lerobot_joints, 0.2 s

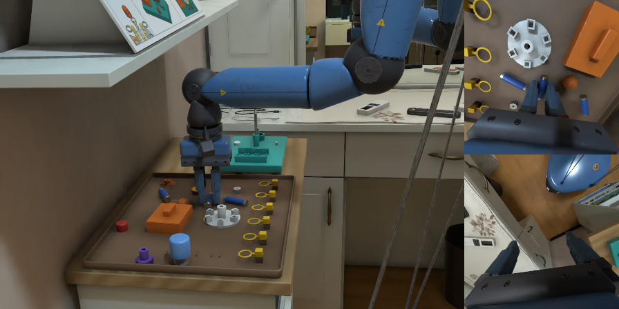R joints 35 -6 118 0 -112 -35, 334 -391 157, 0 0 -100, 0 100 0, 94. L joints 6 4 82 0 -87 -72, 457 253 21, 0 0 -100, 92 40 0, 19. Torso joints 845. Base. Camera -92 1110 481, 47 -81 -34, -87 -48 -5
{"right_j1.pos": 34.6, "right_j2.pos": -5.8, "right_j3.pos": 118.0, "right_j4.pos": 0.0, "right_j5.pos": -112.2, "right_j6.pos": -34.6, "right_grip.pos": 100, "left_j1.pos": 5.8, "left_j2.pos": 4.2, "left_j3.pos": 82.5, "left_j4.pos": 0.2, "left_j5.pos": -86.8, "left_j6.pos": -72.5, "left_grip.pos": 20, "t1.pos": 845.0, "forward.pos": 0.0, "left.pos": 0.0, "turn_left.pos": 0.0}

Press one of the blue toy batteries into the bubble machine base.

{"right_j1.pos": 34.6, "right_j2.pos": -5.8, "right_j3.pos": 117.9, "right_j4.pos": 0.0, "right_j5.pos": -112.2, "right_j6.pos": -34.6, "right_grip.pos": 100, "left_j1.pos": 5.8, "left_j2.pos": 4.3, "left_j3.pos": 82.4, "left_j4.pos": 0.2, "left_j5.pos": -86.7, "left_j6.pos": -72.4, "left_grip.pos": 0, "t1.pos": 845.0, "forward.pos": 0.1, "left.pos": -0.1, "turn_left.pos": 0.0}
